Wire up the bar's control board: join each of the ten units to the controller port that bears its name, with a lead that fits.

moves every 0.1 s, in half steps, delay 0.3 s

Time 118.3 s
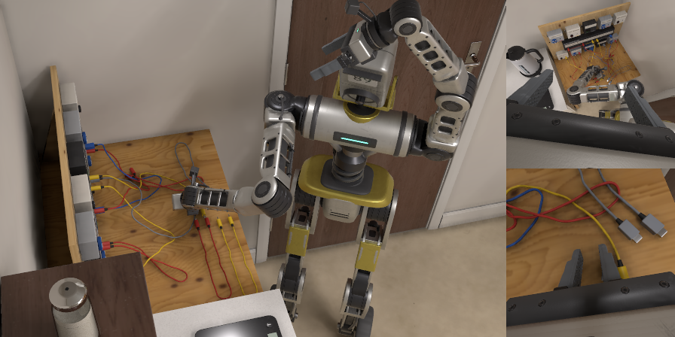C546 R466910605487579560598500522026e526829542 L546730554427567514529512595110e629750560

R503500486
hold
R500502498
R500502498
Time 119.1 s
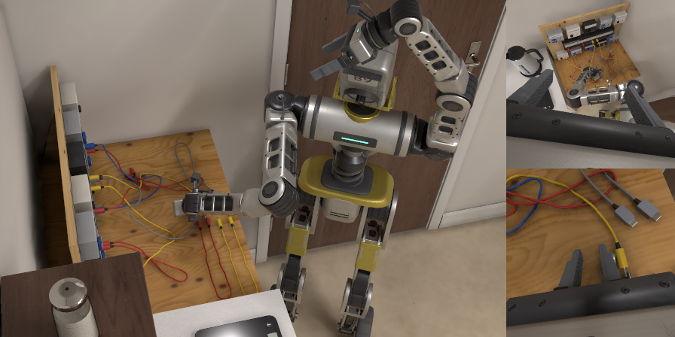C546 R467910600486579560598500522026e530828541 L546730554427567514529512595110e629750560

R504476496498506500500
R511476493498514500500
R518484484498520500500
R522494478496524500500
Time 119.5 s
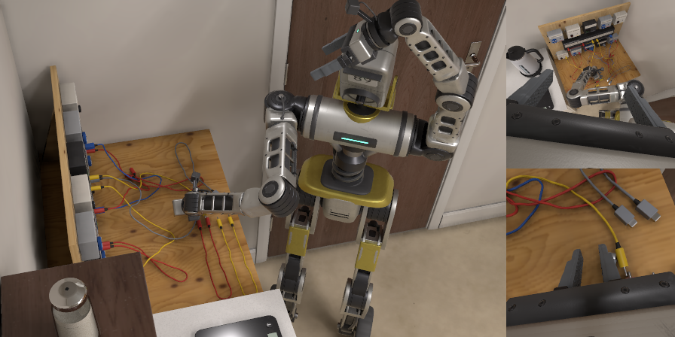C546 R467908599487579560598500522026e530827541 L546730554427567514529512595110e629750560

R524504478496522500500
R520512482498520500500
R511520489498512500500
R504524498
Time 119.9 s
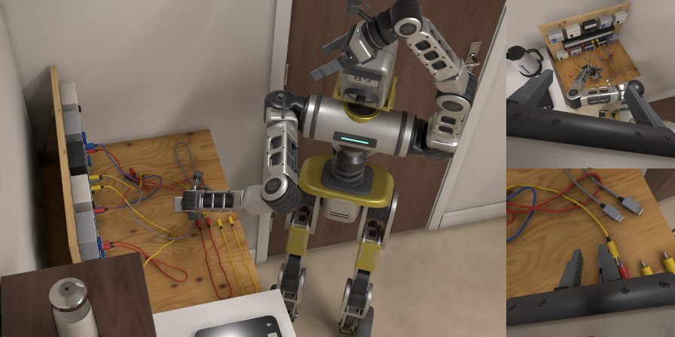C546 R470905596495580559600500509026e532825541 L546730554427567514529512595110e629750560

R500522500e490508501
R500514500
R500506500
hold
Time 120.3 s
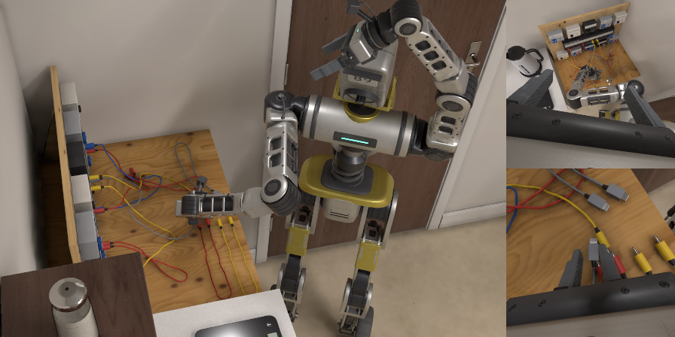C546 R473909594500581558600500499026e531827541 L546730554427567514529512595110e629750560

hold
R498506502
R496506502
R492506503
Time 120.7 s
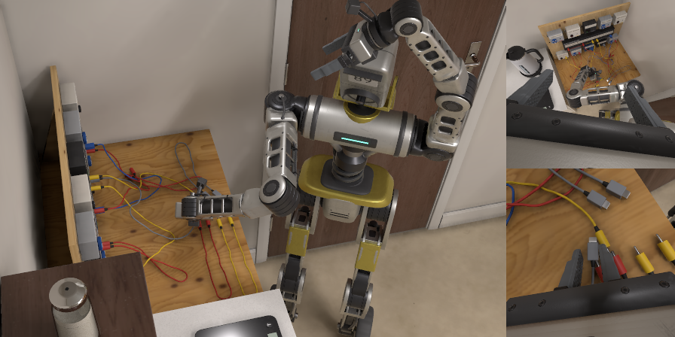C546 R473909594500581559600500499026e531827541 L546730554427567514529512595110e629750560

R489506505
R491504505
R496500504500500500500
hold
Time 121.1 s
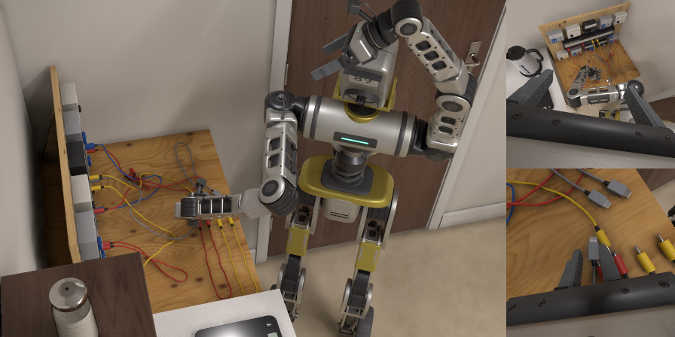C546 R472910594501581559600500499026e530827541 L546730554427567514529512595110e629750560

hold
hold
hold
R502500502
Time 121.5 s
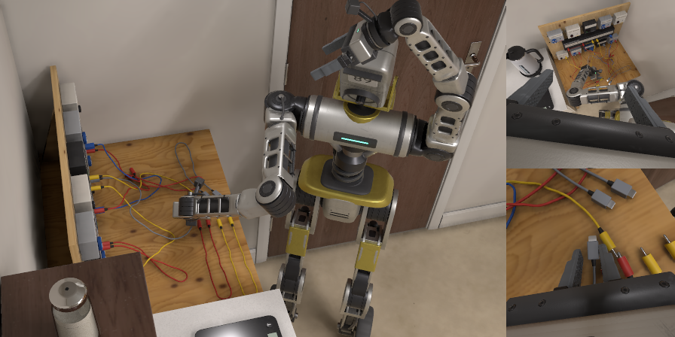C546 R471910595501581558600500499026e528828541 L546730554427567514529512595110e629750560

R501500506
R501500506
R501500506
hold
hold
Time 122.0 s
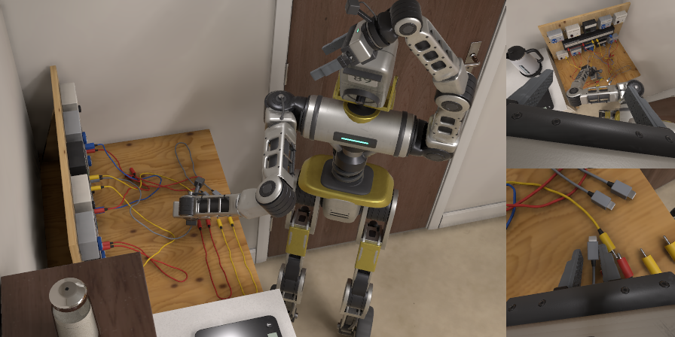C546 R471910595501581558600500499026e528828541 L546730554427567514529512595110e629750560

hold
hold
R500500500500500500474
hold
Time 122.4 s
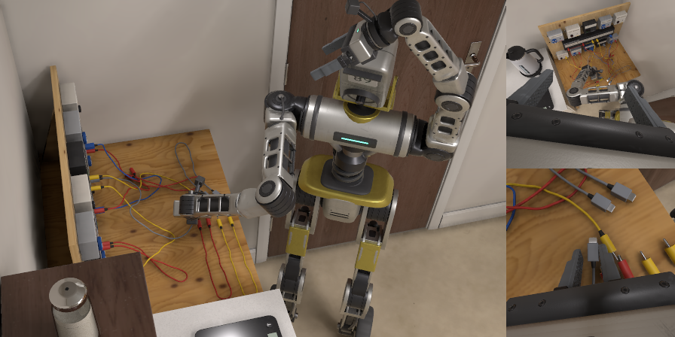C546 R472910596501581558600500499026e528828541 L546730554427567514529512595110e629750560

hold
hold
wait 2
R500498500
R500484500
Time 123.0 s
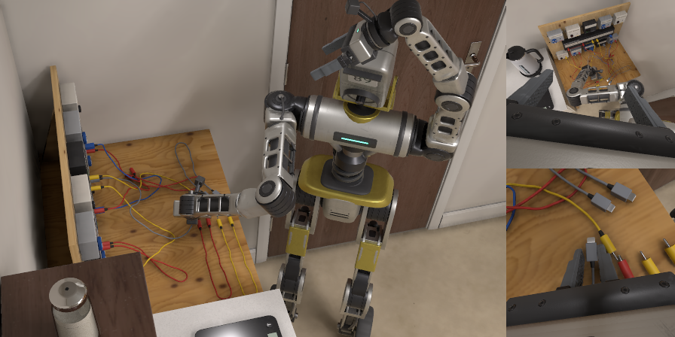C546 R472910596501581558600500499016e528828541 L546730554427567514529512595110e629750560

R498468504500500502500
R486456519497496506500
R472454540495492510500e480460498
R454466564493486515500
